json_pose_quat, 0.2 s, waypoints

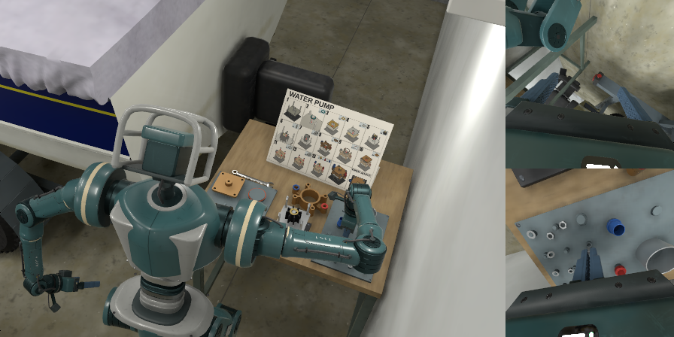R 382 -491 855, 0 0 -100, 99 -15 0, 4. L 82 390 557, 61 -46 -64, 18 87 -46, 110. Base. Camera -761 -391 2283, 67 15 -72, 27 -96 6
{"right": {"position": [0.382, -0.491, 0.855], "rotation": [0.002, -0.758, -0.653, 0.000], "gripper": 0.004}, "left": {"position": [0.082, 0.390, 0.557], "rotation": [0.338, 0.003, 0.907, -0.253], "gripper": 0.110}, "base": [0.000, 0.000, 0.000]}

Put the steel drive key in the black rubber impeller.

{"right": {"position": [0.380, -0.473, 0.876], "gripper": 0.000}}
